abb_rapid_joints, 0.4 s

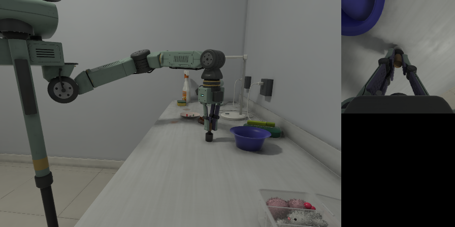R joints 10 110 99 74 68 87 -162, 644 -442 63, 0 0 -100, -99 15 0, 15. Torso joints 529. Camera 103 -905 275, 59 78 -23, 80 -61 0
MoveAbsJ [9.6,109.8,99.3,73.5,68.2,87.2,-162.2], vmax, fine, tool0;
g_MoveTo 14.6;
Set_torso [529.5];

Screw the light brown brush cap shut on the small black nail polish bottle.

MoveAbsJ [9.6,109.2,99.9,74.0,68.8,86.3,-163.1], vmax, fine, tool0;
g_MoveTo 0.0;
